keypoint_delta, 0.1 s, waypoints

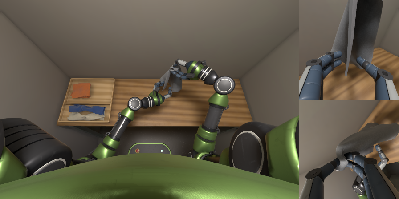R 129 539 399, -59 66 46, 45 75 -48, 2, tips 0 -23 144, 12 -3 143, -12 -4 144. L 98 681 392, 53 25 81, 83 0 -55, 35, tips 0 27 145, 12 -26 146, -12 -26 146. Base. Head 0 66. Camera 918, 0 91 41, 100 0 0

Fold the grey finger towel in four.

R499499501504505497500498501t500524490i500485491m500483490 L500500500496499503504499497t500496500i500504500m500504500 B500500500 E503499
